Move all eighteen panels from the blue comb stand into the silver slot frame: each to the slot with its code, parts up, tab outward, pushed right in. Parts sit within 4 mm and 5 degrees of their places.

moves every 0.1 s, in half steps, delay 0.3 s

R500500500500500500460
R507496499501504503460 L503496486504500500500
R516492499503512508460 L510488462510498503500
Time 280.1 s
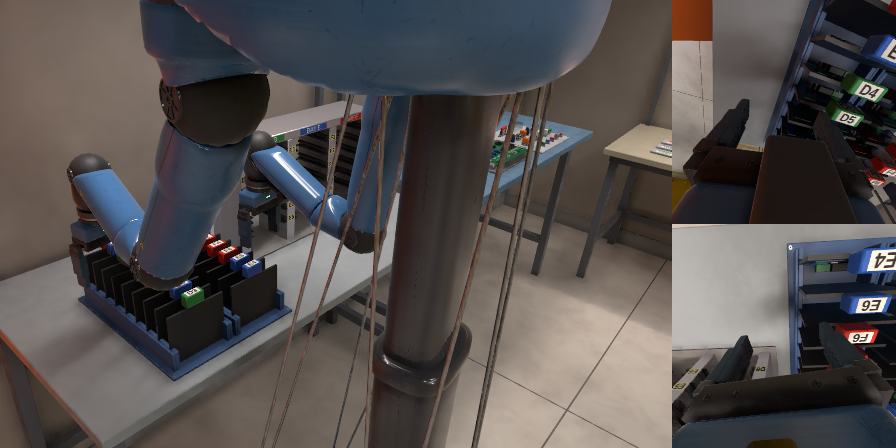C527 R460663544500600500445500416094e519629496 L384663496500600500555500584094e436615436

R527488496502522514500 L520482438514498503500
R536482491503528517500 L531480421519500503500
R539480484502530519460 L542484413519500503500
R536482478500532518462 L549492413517500502500
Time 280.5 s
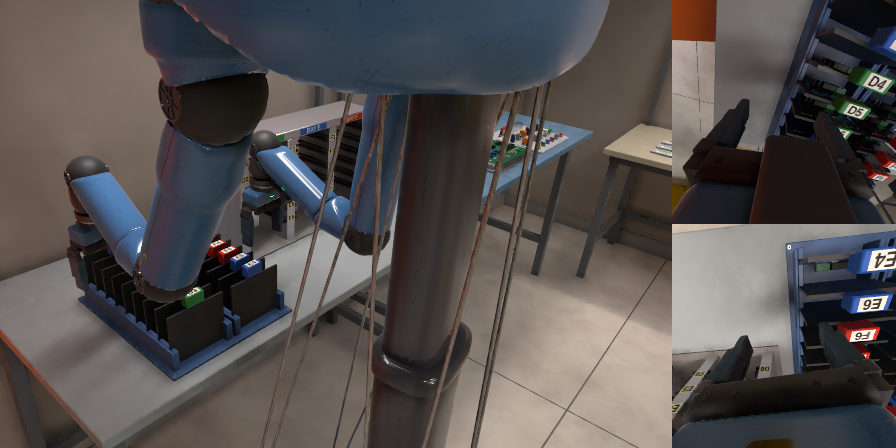C527 R462663545496600501440498420091e521629494 L386662491499600505554496584094e438618432

R532488472497532514500 L553502417513500500500
R528492467495532511500 L557510419510500498500
R524494461491534509500 L562516422506502496500
R519498454489534508500 L566518423503502495500
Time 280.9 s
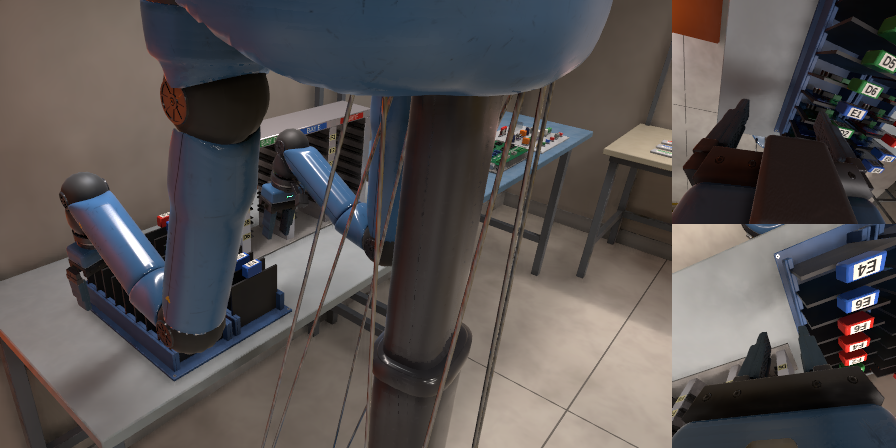C527 R470659541484599504425490434040e531629485 L394659475497598518554487583094e452627414

R515500452487534504500 L567516424500500496500
R508498453485532503500 L567514424496500496500
R503496454483532503500 L570514423491502495500
R499496457483532503500 L570514423488502496500
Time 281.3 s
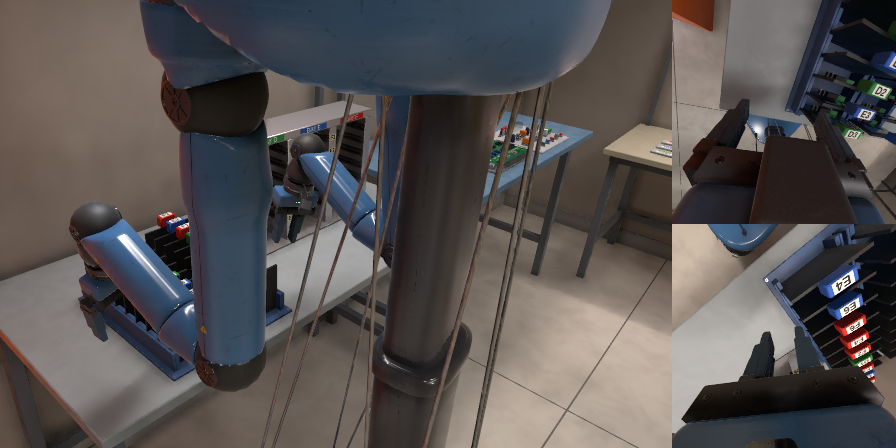C527 R476658531477597502411480459031e539628476 L409662455499597523554481582094e469630398

R493494461483532503500 L569514425486500497500
R490492461481532502500 L569516425486500497500
R490492461481532502500 L569518425487500500500
R488494462482530500500 L569520425486500502500
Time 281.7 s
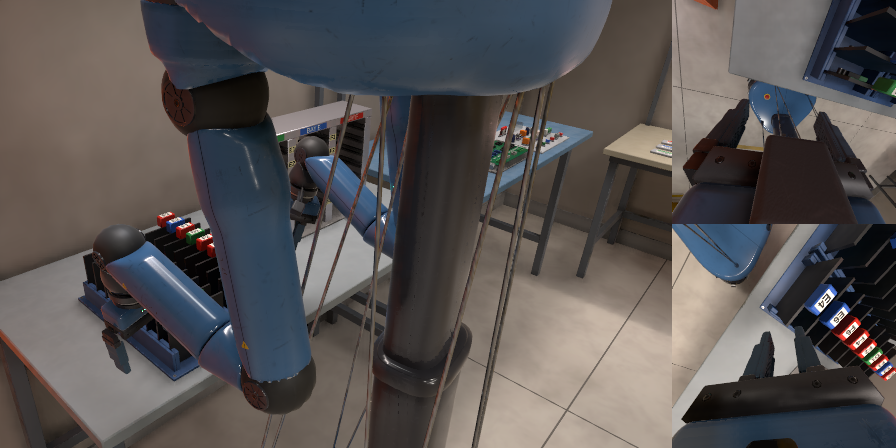C527 R476657522475597496404475486031e545626472 L425665438502598517555485582094e487627386

R488496462480530499500 L569518425487500503500
R487496464480532499500 L567514424487500503500
R489498465481532497500 L558508435490500502500
R490500466480530495500 L545502451493500501500
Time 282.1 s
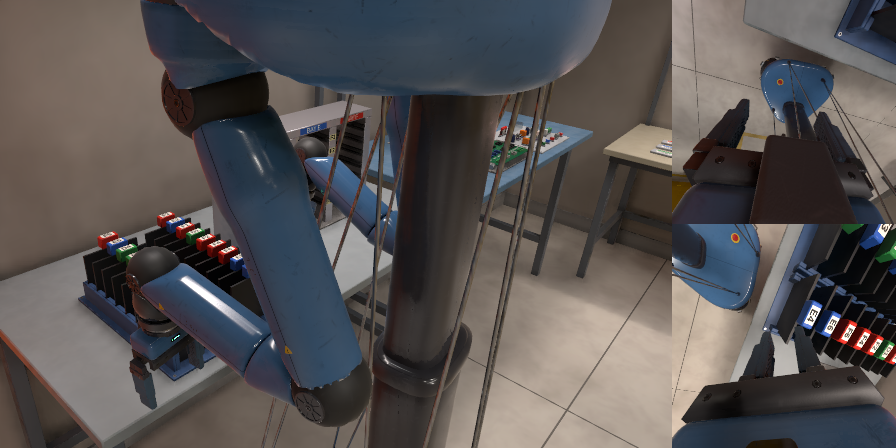C527 R474655513473596489404475513031e548625472 L441669422502600507555493584094e504619375

R489498470480528495500 L526500471495500502500
R487494473479528494500 L510500489
R489490477477530493500 L501500498
R488486478477528493500
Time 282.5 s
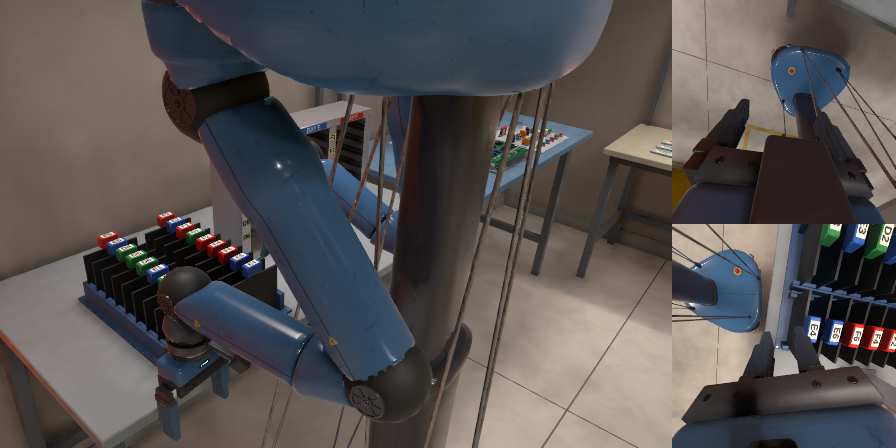C527 R471655505473594482410482539031e550625473 L453671409500600500555500584094e519607366

R490484484481524493500
R492486489486518493500
R496492494491510495500
R499496497
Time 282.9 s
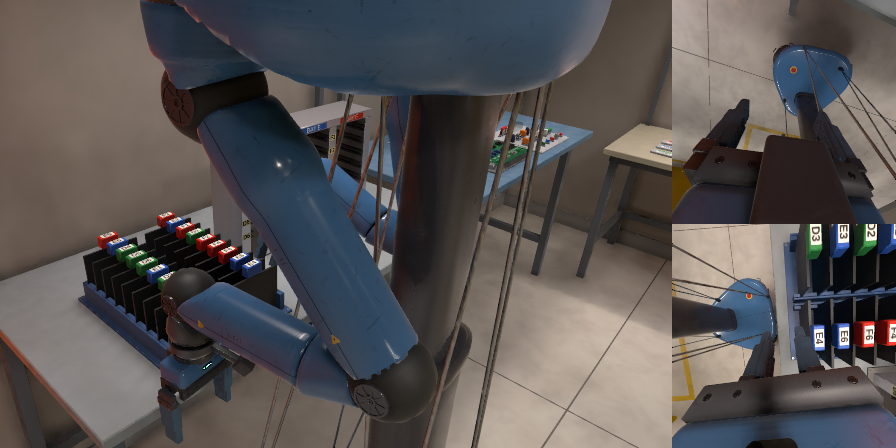C527 R469653500473592472420495559031e548626475 L453671408500600500555500584094e520605365

hold
hold
hold
R498500499
B500499500
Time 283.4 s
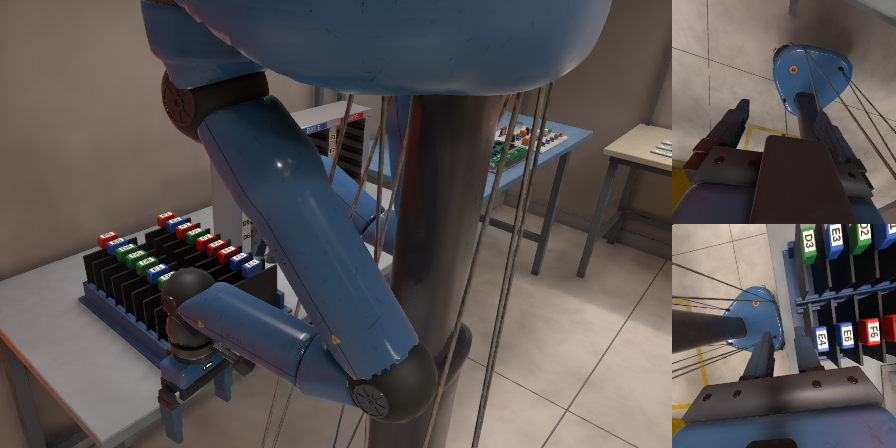C527 R468651499474591469424500565031e546627477 L453671408500600500555500584094e520605365

R496500498 B500498500
R496500496 B499497499
R494500495 B499497499
R494500495 B499496499
R493498492 B499495499
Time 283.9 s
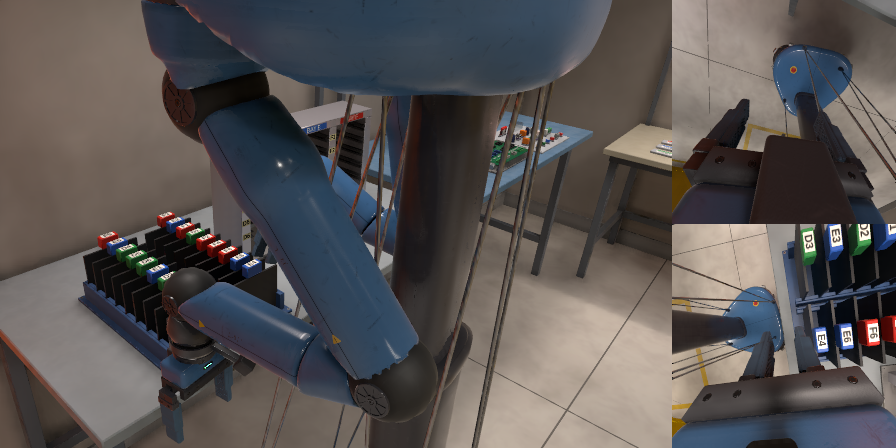C527 R468651499474591469424500565031e546627477 L453671409500600500555500584094e520605365

R489498490 B498494498
R487500489 B498493498
R487500489499498502500 B499492498
R487500487 B499492498
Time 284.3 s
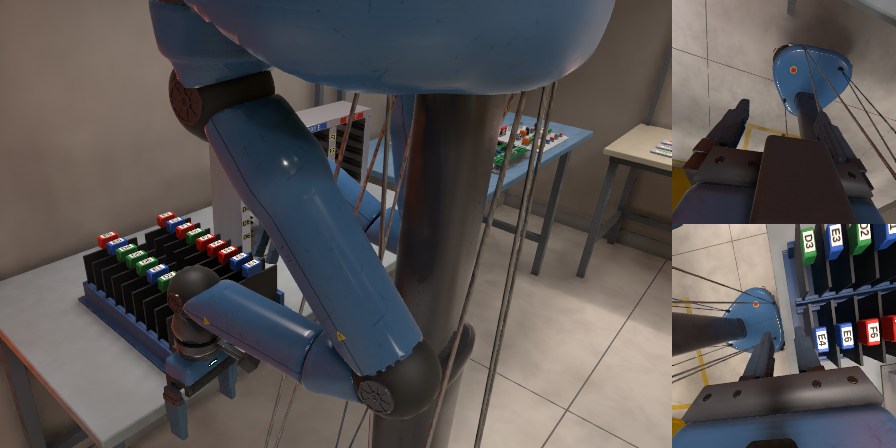C527 R468651499474591469424500565031e548627480 L455671410500600500555500584094e521605366

R484500488 B498491498
R483500485500498500500 B497490498
R482498482 B497490498
R482498482 B498489497
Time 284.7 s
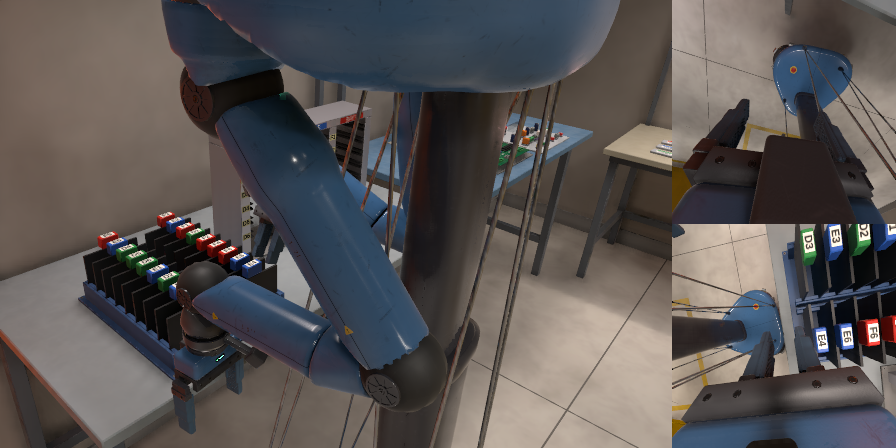C527 R468651499473591469424500565031e550627484 L457671413500600500555500583094e523605369

R482500482 B498488497
R479500483 B497488497
R477500482500498500500 B497488497
R477498478 B497487497
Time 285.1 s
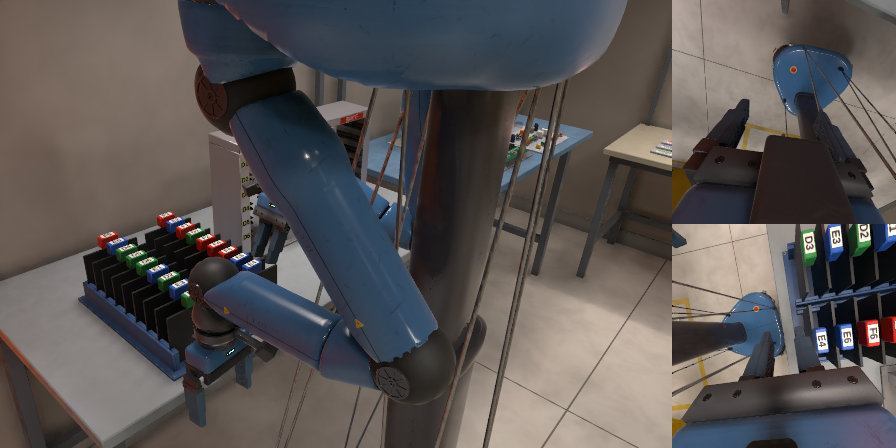C527 R468651499473591469424500565031e552628489 L461671417500600500556500583094e526605372

R476498475 B497486497
R475500477500498500500 B496485496
R475500477 B496485496
R475498477 B497485496
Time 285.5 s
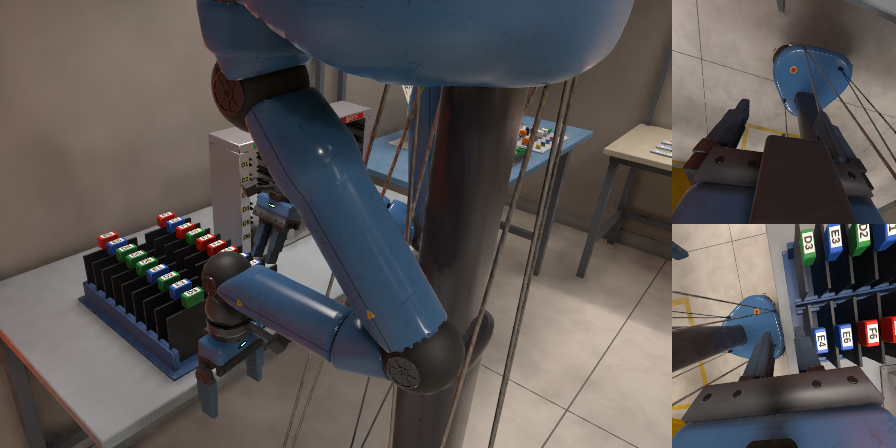C527 R468651499474591469424500565031e554628496 L465671422500600500557500582094e529605376

R473500477497498501500 B497485496
R471500476 B496484497
R472498474500498500500 B496484497
R473498472 B497484496
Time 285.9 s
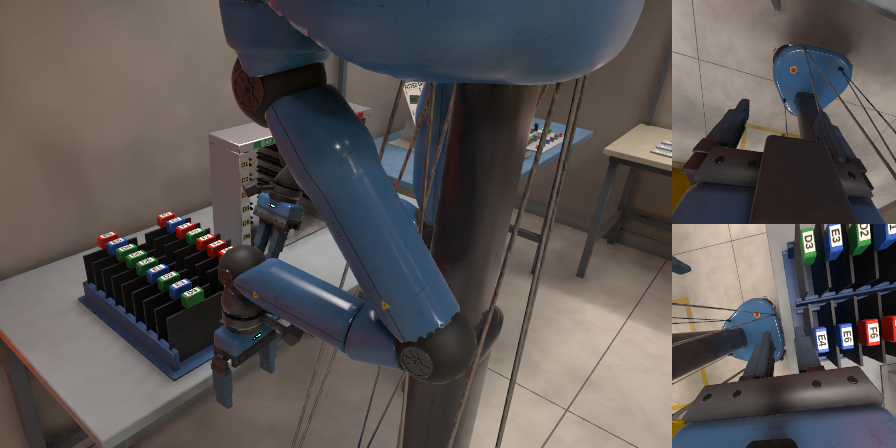C527 R468651499474592469424500565031e555629502 L470671427500600500558500582094e534605380

R472500474500498500500 B496484496
R472500474 B496483496
R472498474 B496483496
R472498475499498502500 B496484496
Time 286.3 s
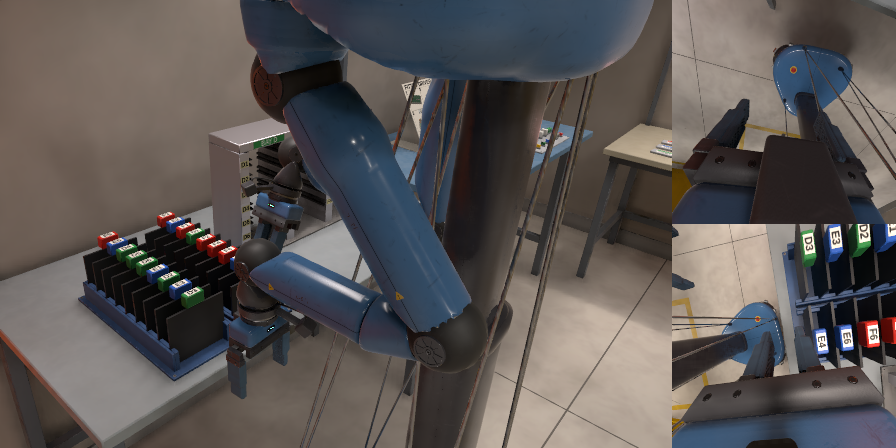C527 R467651498474591469424500565031e556629508 L475671433500600500559500581094e538605385

R472500475 B496484496
R472500473500498500500 B497483496
R472500473500498500500 B497483496
R472498475500498500500 B496484496
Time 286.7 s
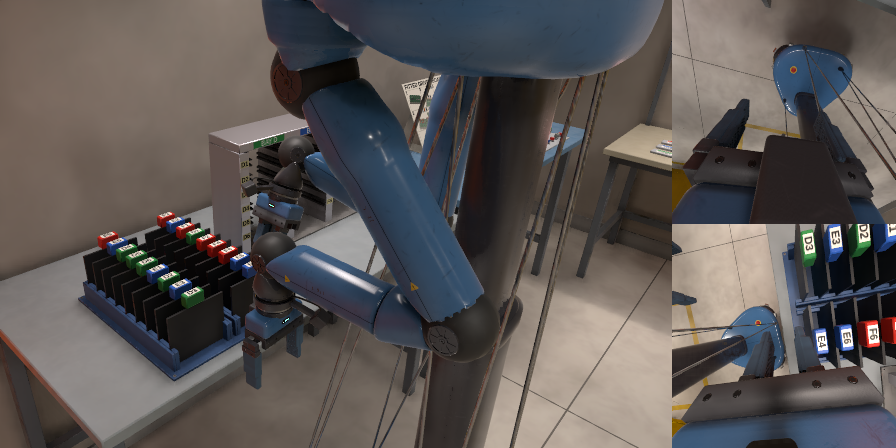C527 R467651498474591469424500565031e556629514 L480671438500600500560500580094e543605390

R473498476 B496484496
R473498476500498500500 B496484496
R474500474 B496485496
R473500476 B496485496
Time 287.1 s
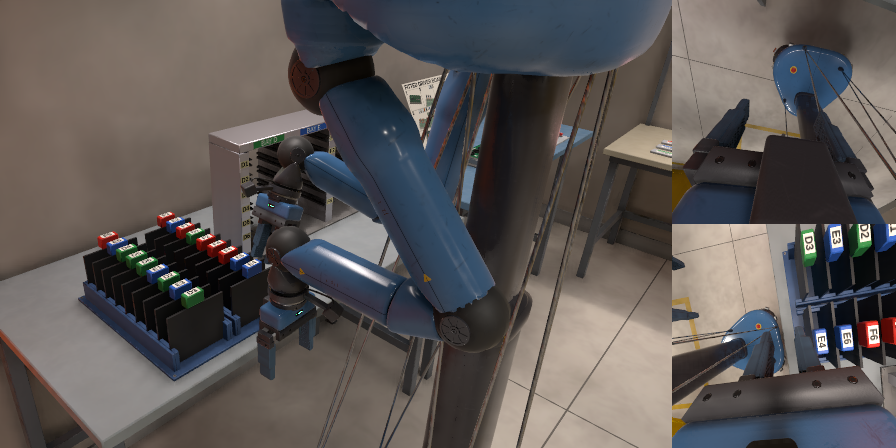C527 R467651498474591469424500565031e556629518 L485671443500600500561500579094e548605395

R475500477499498502500 B497485496
R475500477 B497485497
R476498480 B497486497
R476498480500498500500 B497486497
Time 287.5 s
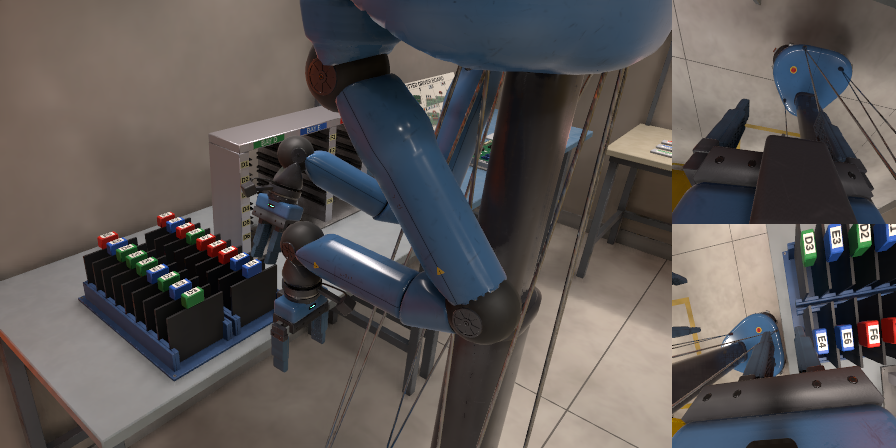C527 R467651498474592469424500565031e556628521 L491671449500600500562500579094e553605399

R478500479 B497487497
R478498479 B497488497
R480500479 B497488497
R479498481500498500500 B497488497
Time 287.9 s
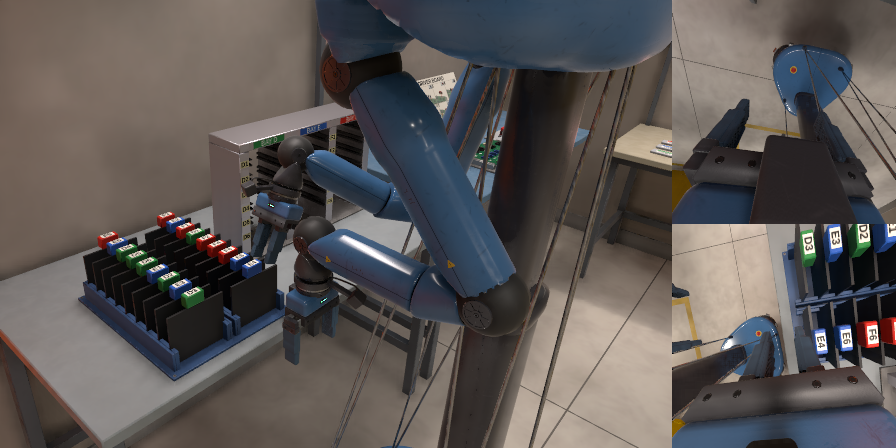C527 R467651499474591469423500564031e557627524 L496671454500600500563500578094e557605403

R482500485 B498489497
R484498485 B498490497
R484500485 B498491498
R484500485 B498492498
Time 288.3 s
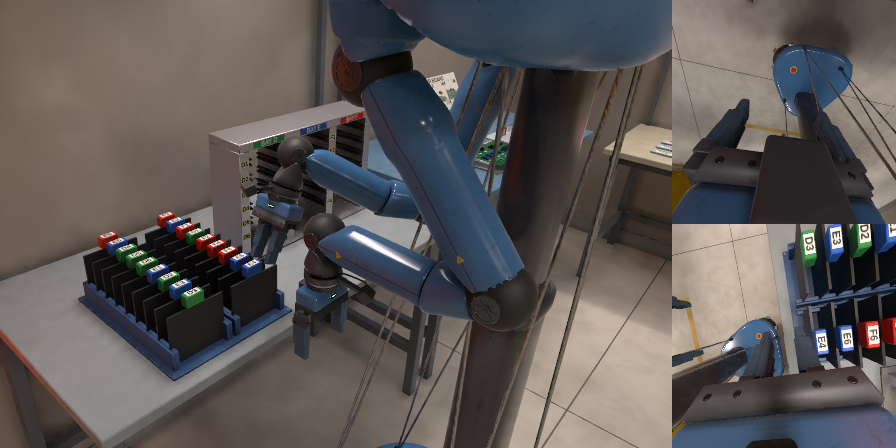C527 R467651498474591469423500564031e557626526 L500671458500600500563500577094e561605407

R486500486500498500500 B498492498
R488500487 B498493498
R491498490 B499494499
R492498493 B499495499
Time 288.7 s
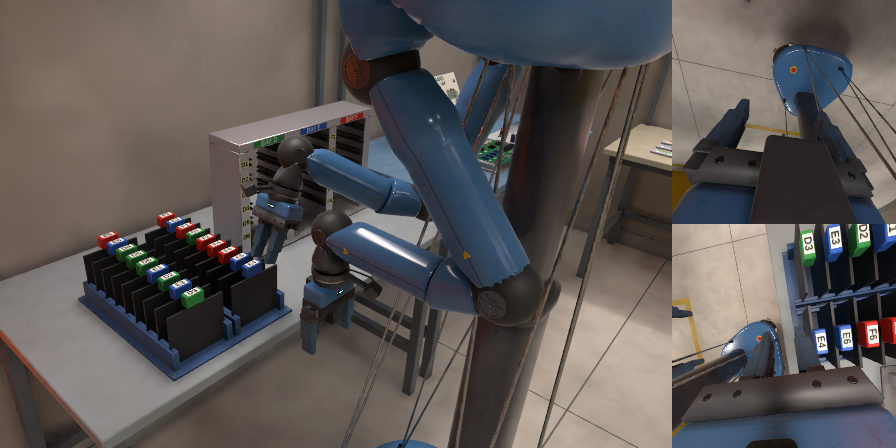C527 R467651498474591469424500565031e557625528 L503671461500600500564500577094e564605409

R491500495 B499495499
R493500495 B499496499
R496500494 B499497499
R497500497 B499498499
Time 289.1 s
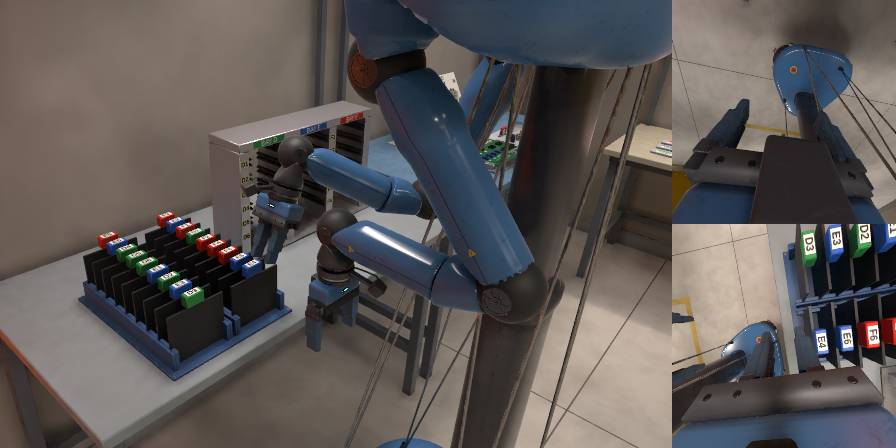C527 R467651498474591469424500564031e557624529 L505671463500600500564500577094e566605411

R497500497
hold
hold
hold
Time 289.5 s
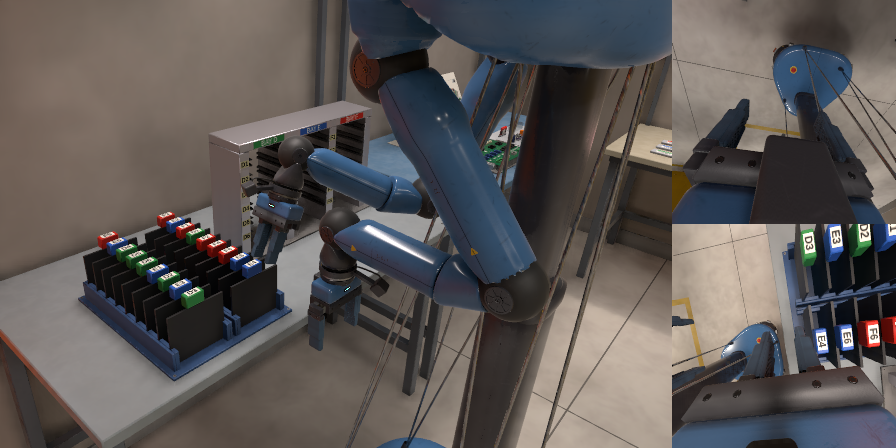C527 R468651498474591469424500565031e557624529 L506671464500600500564500577094e567605412

hold
R501500503
R496500518502500494500
R490502535506498489500
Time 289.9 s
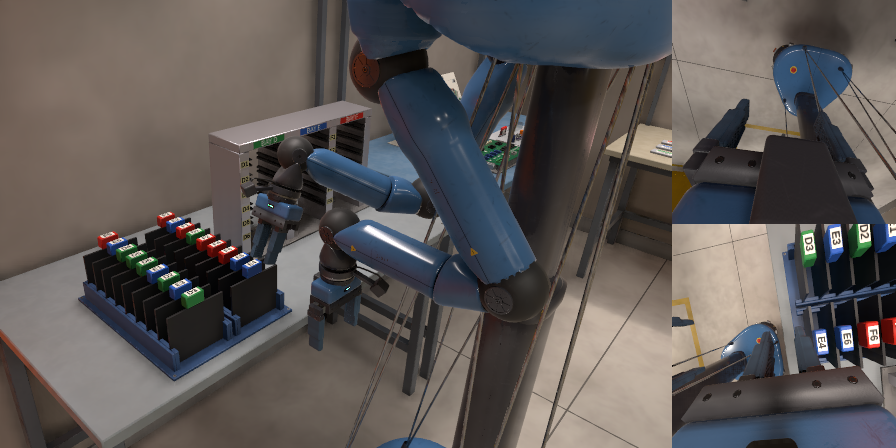C527 R467651498474591469424500565031e557624529 L506671464500600500564500577094e567605412

R478506537513500488500
R471510532517500487500
R471516532520500486500
R474520531520502486500
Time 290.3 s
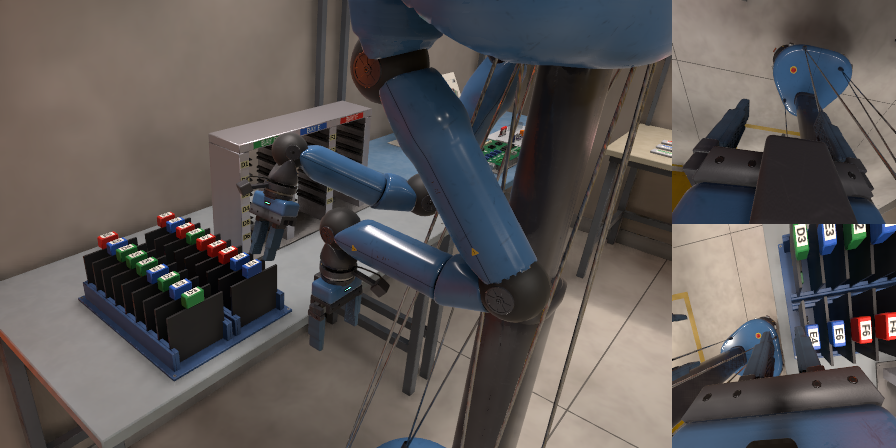C527 R466652502477593471423502564031e554622530 L506671464500600500564500577094e567605412

R485524522517502489500
R495524515509500493500
R499516508503500497500
R501508504503500499500
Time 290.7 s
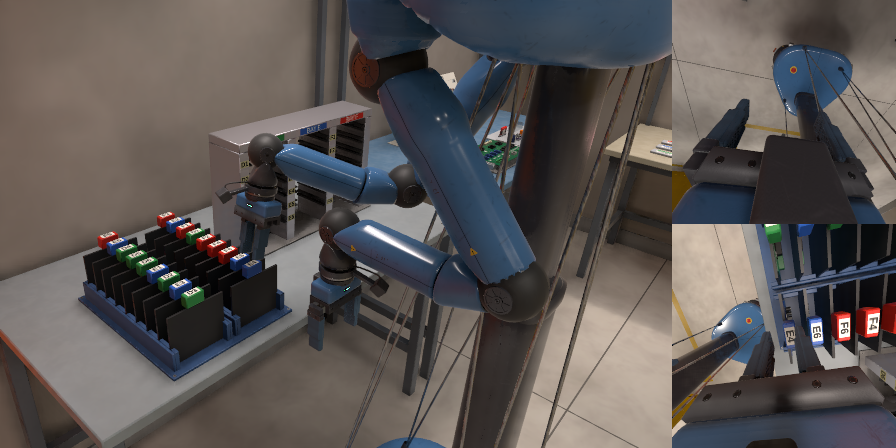C527 R459656510489598486424500565031e544617529 L506671464500600500564500577094e567605412

hold
hold
hold
R503524499
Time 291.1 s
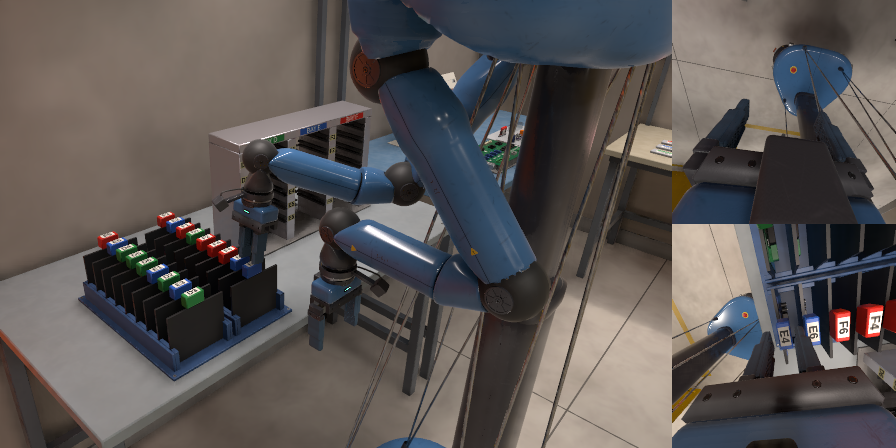C527 R459659512491599490424500565031e542616528 L506671464500600500564500577094e567605412

R504546499499502502500
R504540501
R502522501500502500469
R498510499
R498504499
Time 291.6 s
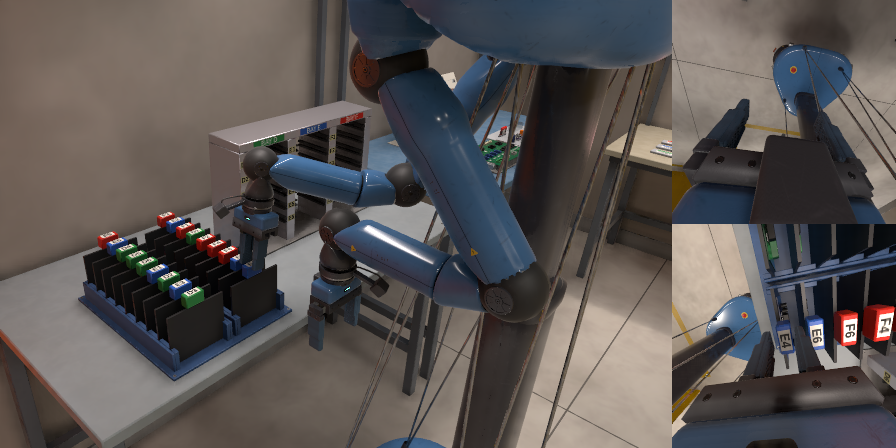C527 R460664511491599489424500565031e543617528 L506671464500600500564500577094e567605412

hold
R500500500
hold
hold
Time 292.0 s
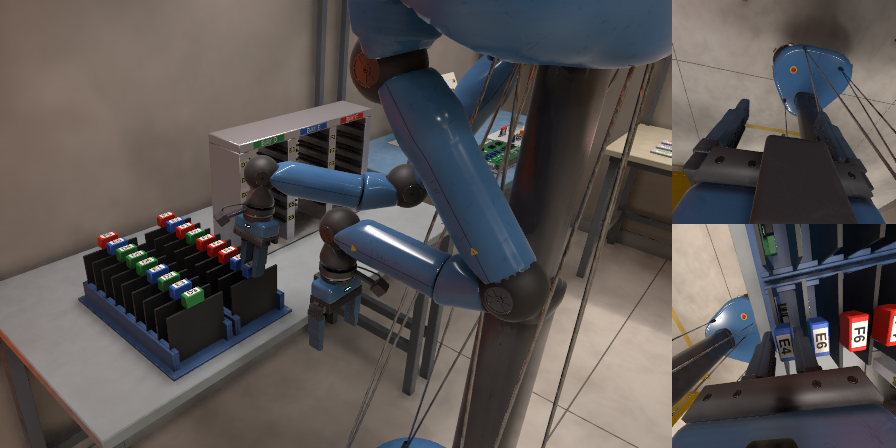C527 R460668511491599490425500566027e544617528 L506671464500600500564500577094e567605412

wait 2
R500472500
R500442500
R500418500
R504408501499498502500
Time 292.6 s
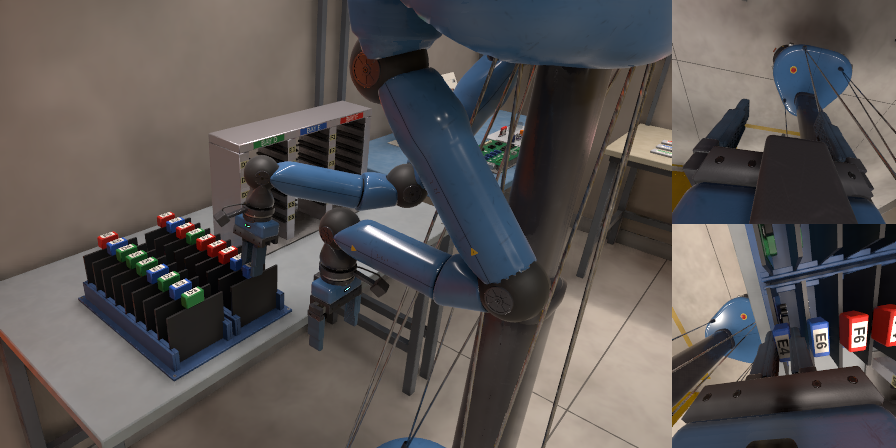C527 R460668511491599490425500566020e544617528 L506671464500600500564500577094e567605412

R516426502498496512500
R534452506496494522500
R550456514496490528500
R555444524497486533500
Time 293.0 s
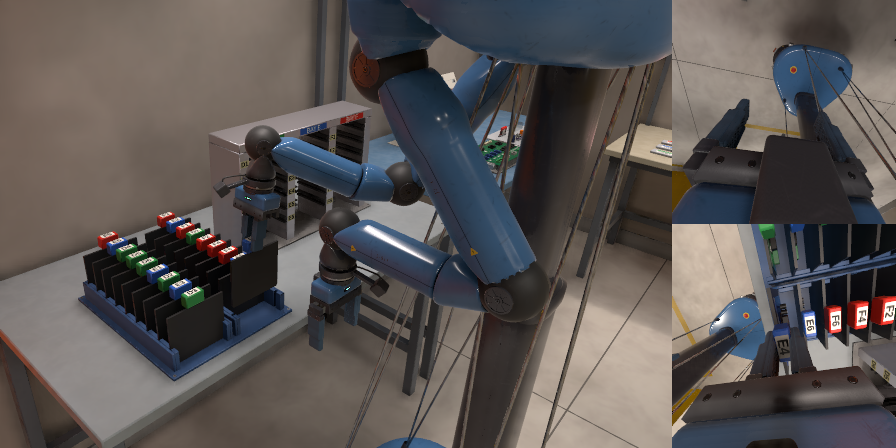C527 R460649512488599489424498565020e542616528 L506671464500600500564500577094e567605412

R555440541501486532500
R549444558506486532500
R540460578510488531500
R530480594514492533500
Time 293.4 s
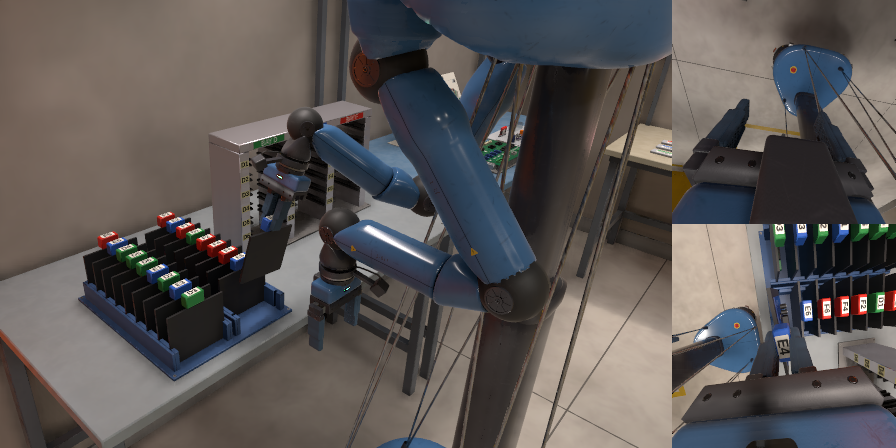C527 R471638516467593484421482559020e556623531 L506671464500600500564500577094e567605412

R525500601516496533500
R525514602518498532500
R527524597518500532500
R529530591520502533500
